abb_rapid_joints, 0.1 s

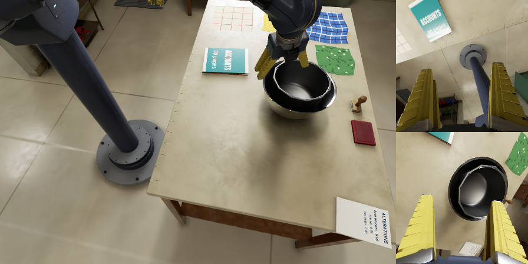R joints 104 -16 129 61 55 79 21, 793 -244 231, 18 23 -96, 98 8 20, 108. L joints 108 15 -93 113 -105 102 -141, 446 -21 370, 0 0 -100, -44 -90 0, 110. Camera 522 -770 758, -1 51 -86, 100 -6 -5
T_ROB_R: MoveAbsJ [103.5,-16.0,129.2,60.7,55.0,79.5,20.7], vmax, fine, tool0;
T_ROB_R: g_MoveTo 108.1;
T_ROB_L: MoveAbsJ [108.1,15.3,-93.0,113.1,-105.0,102.4,-141.4], vmax, fine, tool0;
T_ROB_L: g_MoveTo 110.1;

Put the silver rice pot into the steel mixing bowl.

T_ROB_R: MoveAbsJ [104.8,-16.3,126.7,63.1,53.1,83.7,20.0], vmax, fine, tool0;
T_ROB_R: g_MoveTo 110.2;
